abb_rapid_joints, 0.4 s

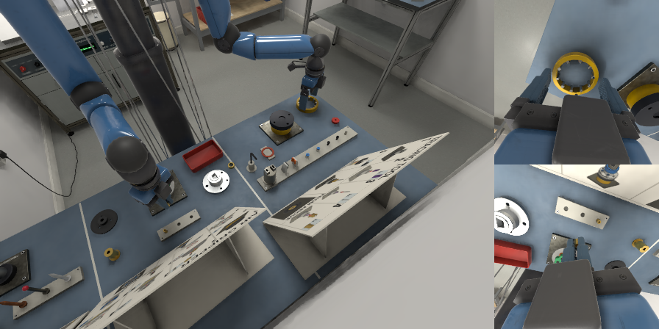R joints -5 8 97 0 -104 -24, 481 -180 99, 0 0 -100, 48 -88 0, 8. L joints 45 5 89 0 -94 -24, 352 492 38, 0 0 -100, 37 -93 0, 94. Torso joints 820. Base. Camera 862 -121 680, -50 28 -82, 56 83 -5
T_ROB_R: MoveAbsJ [-5.1,7.8,96.5,-0.2,-104.5,-23.8], vmax, fine, tool0;
T_ROB_R: g_MoveTo 8.0;
T_ROB_L: MoveAbsJ [45.5,4.8,89.2,0.0,-93.8,-23.9], vmax, fine, tool0;
T_ROB_L: g_MoveTo 94.0;
Set_torso [820.3];
Set_base [0.0,0.0,0.0];

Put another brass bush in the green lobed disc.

T_ROB_R: MoveAbsJ [-6.7,1.1,106.1,-0.1,-107.3,-21.9], vmax, fine, tool0;
T_ROB_R: g_MoveTo 0.0;
Set_base [0.1,0.0,0.0];
